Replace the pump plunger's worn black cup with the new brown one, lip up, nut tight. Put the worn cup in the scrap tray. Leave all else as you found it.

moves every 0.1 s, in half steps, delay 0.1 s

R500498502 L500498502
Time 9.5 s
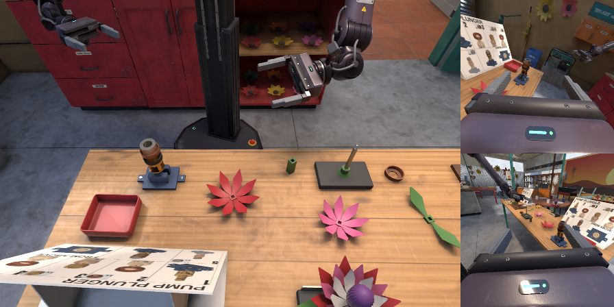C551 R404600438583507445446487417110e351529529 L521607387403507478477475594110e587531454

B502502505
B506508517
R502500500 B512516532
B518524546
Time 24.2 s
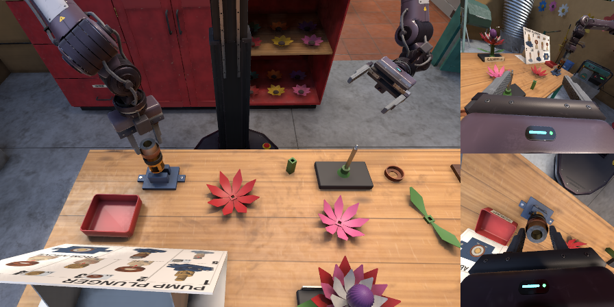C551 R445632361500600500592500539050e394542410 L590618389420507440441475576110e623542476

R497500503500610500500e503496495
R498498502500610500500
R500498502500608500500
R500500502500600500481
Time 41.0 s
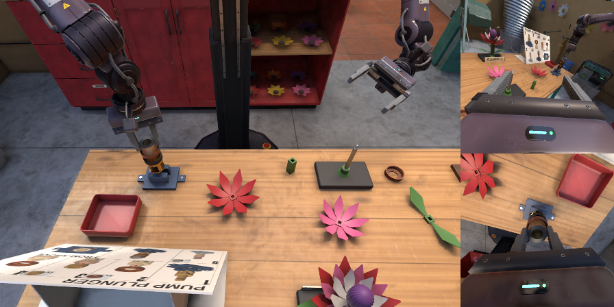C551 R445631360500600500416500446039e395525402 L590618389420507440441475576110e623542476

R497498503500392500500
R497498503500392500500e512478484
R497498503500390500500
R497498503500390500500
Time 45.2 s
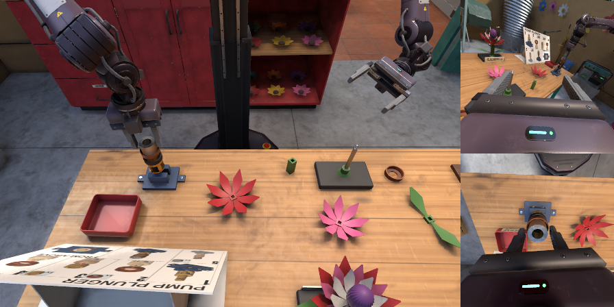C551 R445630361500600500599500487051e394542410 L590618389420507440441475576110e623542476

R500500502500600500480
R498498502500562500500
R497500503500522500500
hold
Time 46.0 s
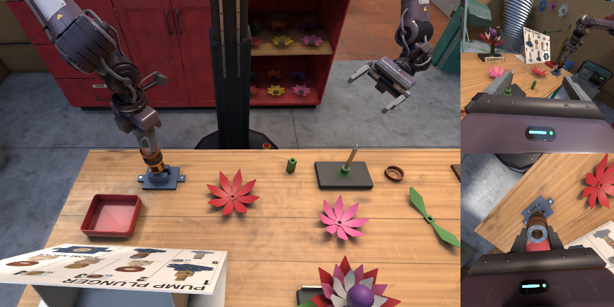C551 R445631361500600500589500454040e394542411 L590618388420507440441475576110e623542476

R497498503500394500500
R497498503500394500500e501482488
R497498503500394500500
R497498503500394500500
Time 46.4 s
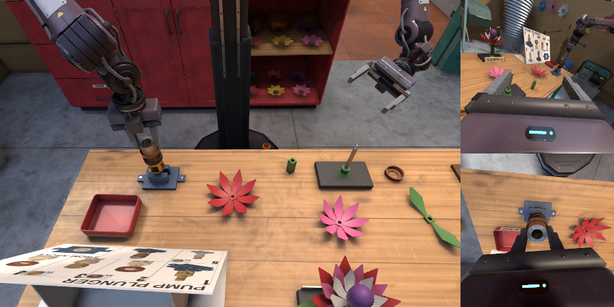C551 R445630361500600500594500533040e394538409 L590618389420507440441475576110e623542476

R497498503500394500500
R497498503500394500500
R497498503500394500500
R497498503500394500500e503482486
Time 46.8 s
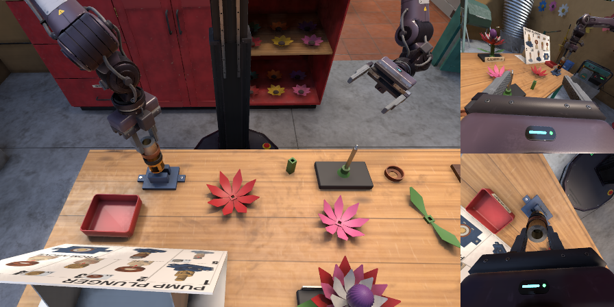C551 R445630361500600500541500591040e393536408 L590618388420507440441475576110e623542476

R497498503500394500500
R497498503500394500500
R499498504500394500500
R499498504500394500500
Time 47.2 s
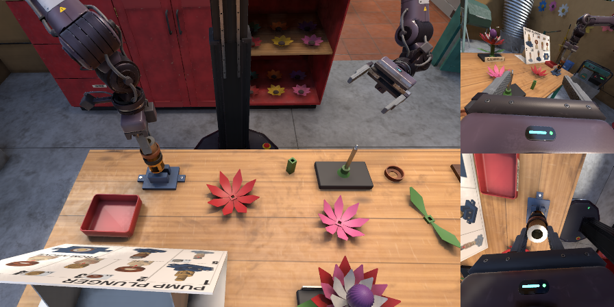C551 R445630361500600500462500592040e393532406 L590618388420507440441475576110e623542476

R499498504500394500500
R497498503500394500500e505482489
R497498503500394500500
R497498503500394500500
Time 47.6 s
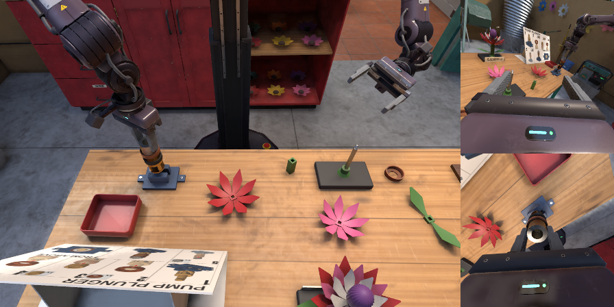C551 R445630360500600500407500536040e394529404 L590618388420507440441475576110e623542476

R497498503500394500500
R497498503500394500500
R497498503500394500500e507480487
R497498503500394500500
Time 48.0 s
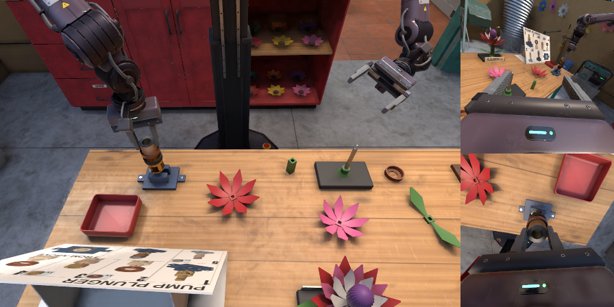C551 R445630361500600500410500457040e394525402 L590618388420507440441475576110e623542476

R497498503500394500500
R497498503500394500500
R497498503500400500500
R497494503500438500500
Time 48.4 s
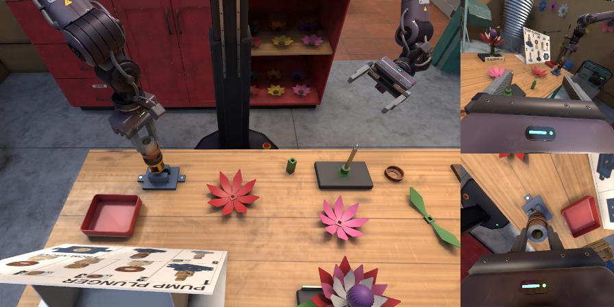C551 R445630361500600500469500405040e395522401 L590618389420507440441475576110e623542476

R498492502500480500500
hold
R500496502
R500496502
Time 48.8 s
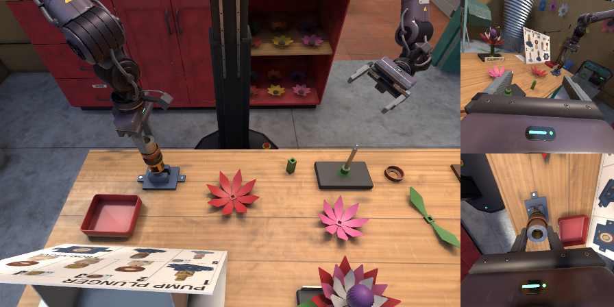C551 R445629361500600500487500401040e395521401 L590618389420507440441475576110e623542476

hold
R498494502
R497480503500502500500
R492464507500506500500
R481462512500518500500
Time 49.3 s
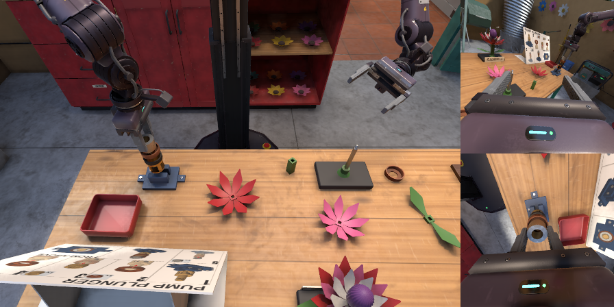C551 R444627361500600500485500401040e394520402 L590618388420507440441475576110e623542476

R470468516500530500500
R465488519500534500500
R466506517500536500500
R468518515500536500500
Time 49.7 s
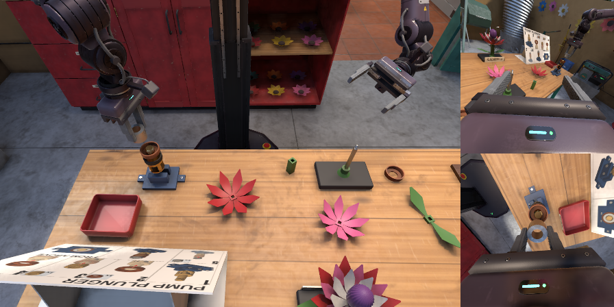C551 R438622364500600500464500407040e388519408 L590618389420507440441475576110e623542476

R470522514500536500500e489504514
R472526514500536500500e491506512
R474526515500536500500e491510514
R474526515500536500500e491510514
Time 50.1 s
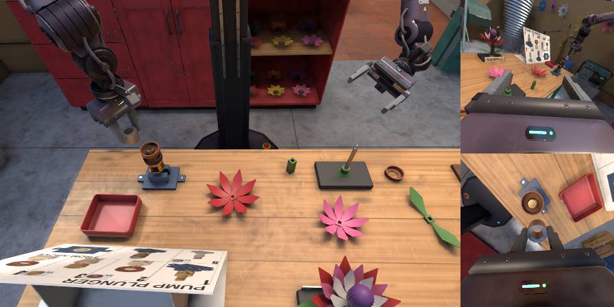C551 R432628367500600500439500421040e385520411 L590618388420507440441475576110e623542476

R475528513498536500500e494510511
R477528511498536500500
R479530512500536500500
R479530514500536500500
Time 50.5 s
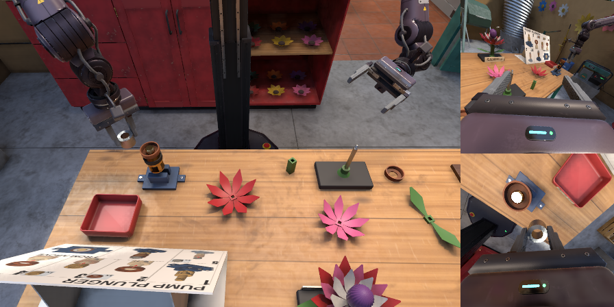C551 R427634369500600500419500441040e384523414 L589618389420507440441475576110e623542476

R479530512500536500500
R479530510500536500500
R483532511500536500500
R483532511500536500500
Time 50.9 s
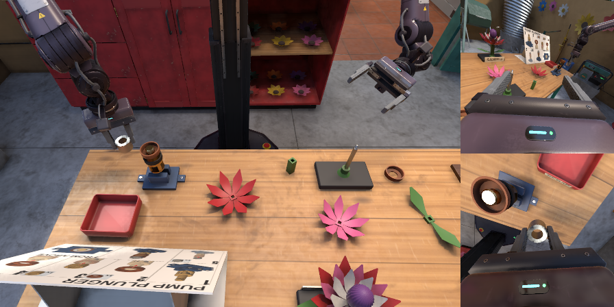C551 R422642371500600500406500466040e384526415 L589618389420507440441475576110e623542476

R483532511500536500500
R484534509498536500500
R486534509498536502500
R488534508500536500500
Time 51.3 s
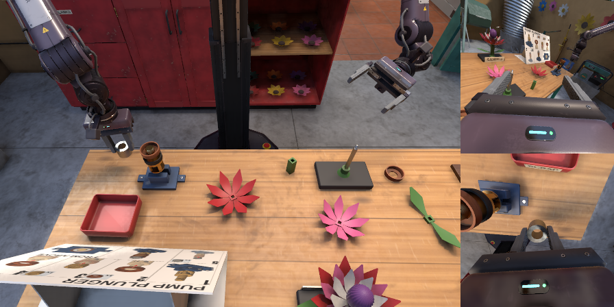C551 R419650373500600500400500493040e384530416 L589618389420507440441475576110e623542476

R489538506500536500500
R488548508500532500500
R490554506500526500500
R495542503
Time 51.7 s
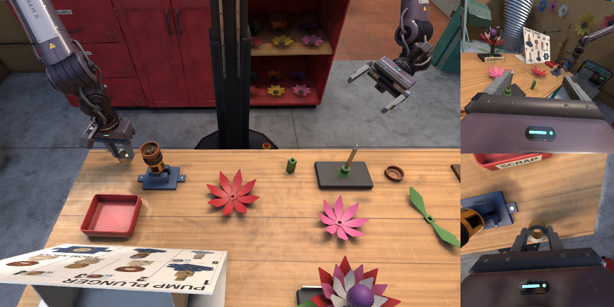C551 R416660374500600500402500519040e387536415 L589618389420507440441475576110e623542476

R500526502498504500500
R500510502
R499502504
hold
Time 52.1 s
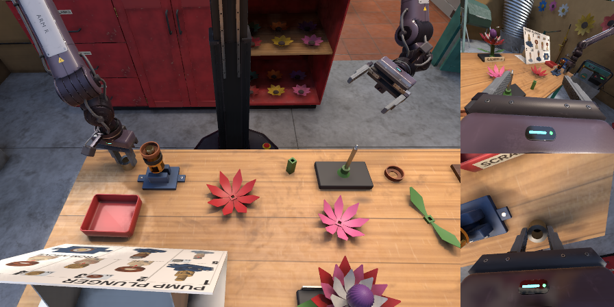C551 R416666374500600500403500523040e389539415 L590618388420507440441475576110e623542476

hold
R500500502500500500515
R500500502500500500511
hold
hold
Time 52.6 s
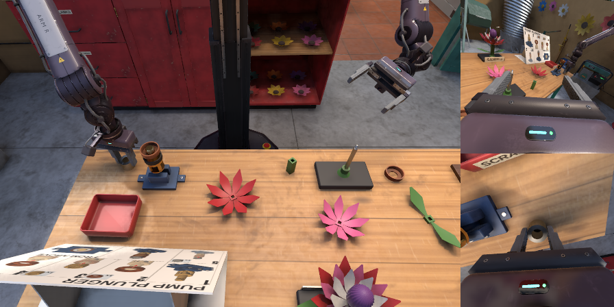C551 R416666374500600500403500523040e389539415 L590618389420507440441475576110e623542476

hold
hold
R498496502
R498484502
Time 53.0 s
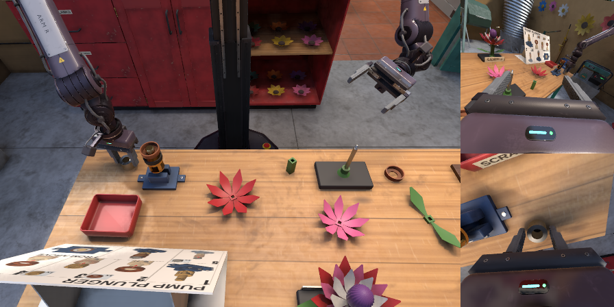C551 R416666375500600500403500523051e389539415 L590618389420507440441475576110e623542476

R500468500
R500444500498498502500
R502422498494496501515e469454520
R507410495483494502500e462448535
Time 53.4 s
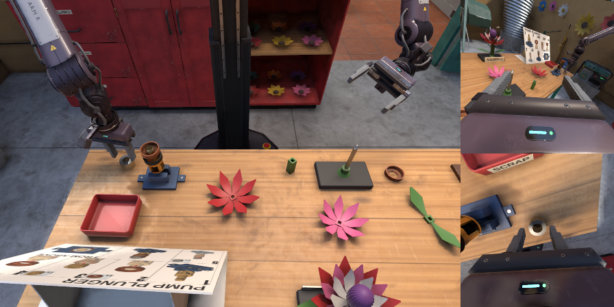C551 R416654374500600497402500522051e383532418 L590618388420507440441475576110e623542476

R512406490473492502500e461448545
R522408484469490503500e467458546
R531412480469488503500
R544416475469488503500
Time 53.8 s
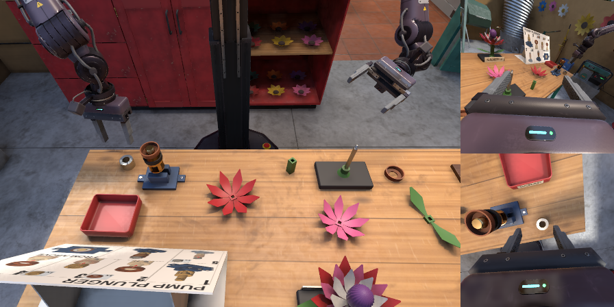C551 R421634371498597475401502514066e376522429 L589618389420507440441475576110e623543476

R555424471469490503500
R567444466468488505500
R576466461469488503500
R573504465471490502500
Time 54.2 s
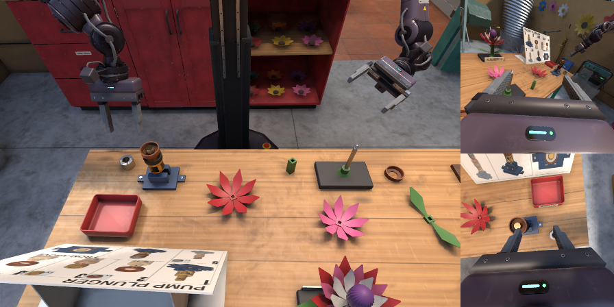C551 R436621363499588453400501505066e376522428 L590618389420507440441475576110e623543476

R559538474473492502500
R534556487481494502500
R511560496
R500546500496498499500e517518479
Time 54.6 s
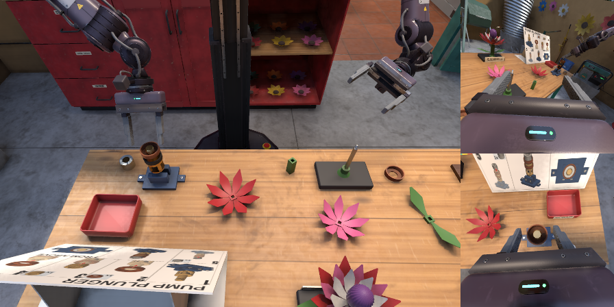C551 R445632359500581442400500501066e381530422 L590618388420507440441475576110e623542476

R500528502
hold
hold
R498500502
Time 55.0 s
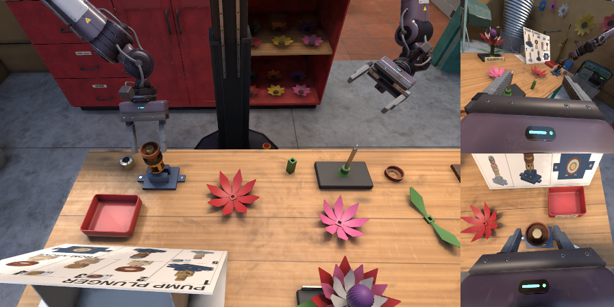C551 R445635359500581441400500500066e382531420 L590618389420507440441475576110e623542476

R498500502500500500479
hold
hold
hold
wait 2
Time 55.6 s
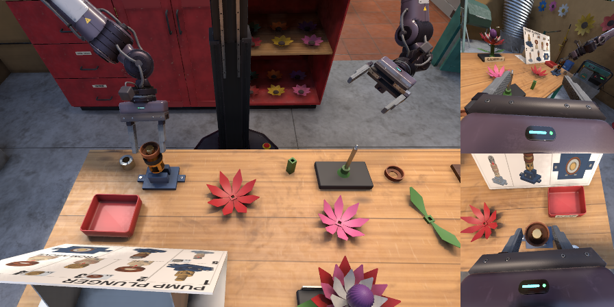C551 R445635359500581441400500500050e382531420 L590618389420507440441475576110e623542476

hold
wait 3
R497484503
R497470503
R497462503
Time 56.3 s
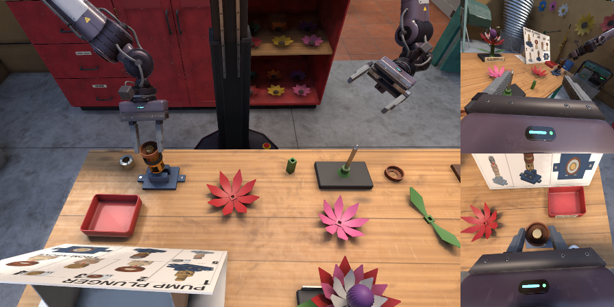C551 R445633359500581441400500500050e381530421 L590618388420507440441475576110e623542476

R503460507
R523466517
R545476530
R564498545
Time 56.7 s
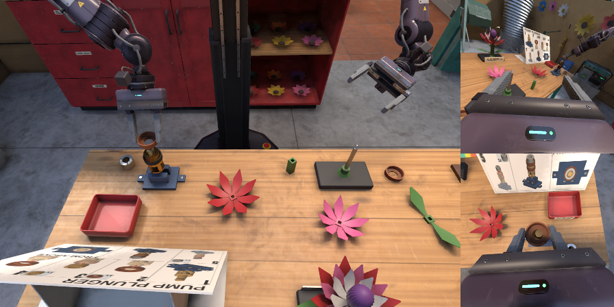C551 R448625362500581441400500500050e381529422 L589618389420507440441475576110e623542476

R571520548
R564548545
R551568538e555546453
R539582529e561546456
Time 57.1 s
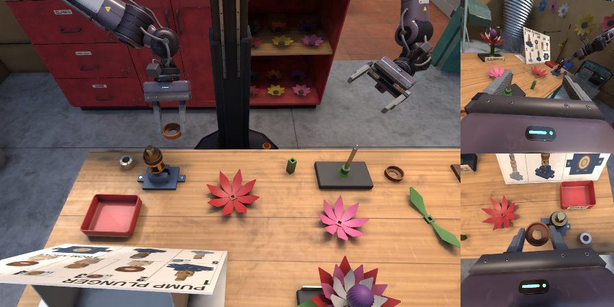C551 R462633371500581441400500500050e390538413 L590618389420507440441475576110e623542476

R526590520e558548468
R515594516e556550480
R510592512500500500500e552550489
R504584509e546546496
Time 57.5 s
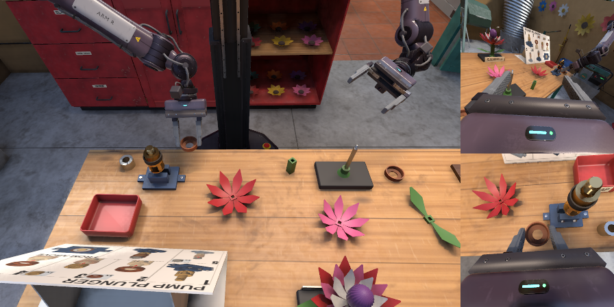C551 R468653375500581441400500500050e403549408 L590618388420507440441475576110e623542476

R501570504
R499548504
R499528504
R498510502
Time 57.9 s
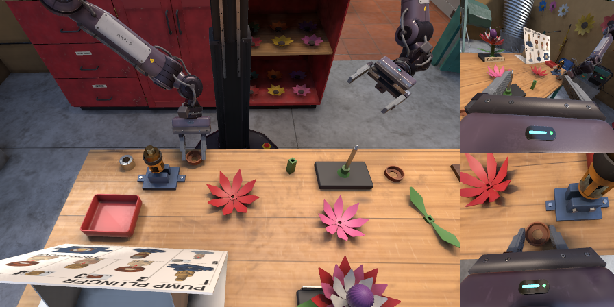C551 R469667376500581441400500500050e409556408 L590618389420507440441475576110e623542476

R498502502
hold
hold
R498500502500500500514
R498500502500500500511
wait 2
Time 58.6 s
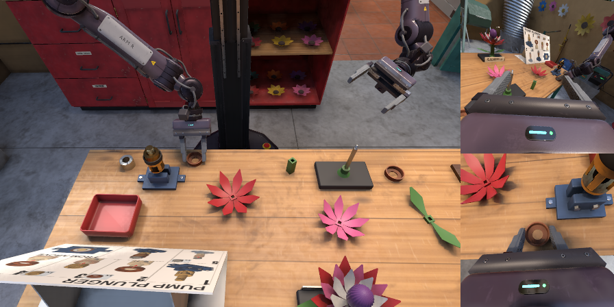C551 R469667376500581441400500500050e409556408 L590618389420507440441475576110e623543476

hold
hold
R500490502
R500474502
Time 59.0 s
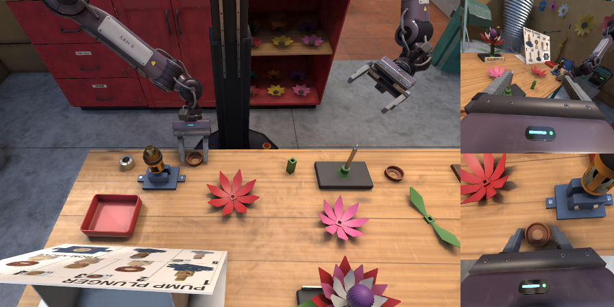C551 R469667376500581441400500500061e409555408 L590618389420507440441475576110e623542476

R496450499
R494422499
R489404495500500500495
R482400490498500500500
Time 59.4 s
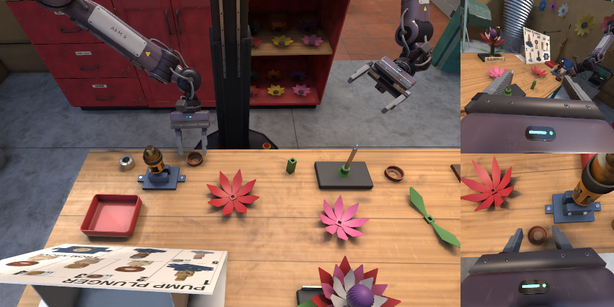C551 R468654375500581441400500500061e400547408 L590618389420507440441475576110e623542476

R473402482
R462404475498500500505
R450414468
R437428462
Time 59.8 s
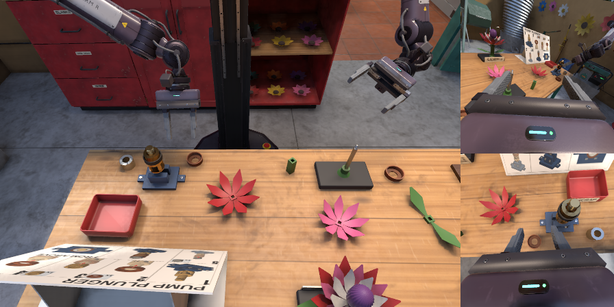C551 R462632370500580440400500500056e387535415 L590618389420507440441475576110e623543476

R432458456498500500500
R432498456
R444532465
R465558480
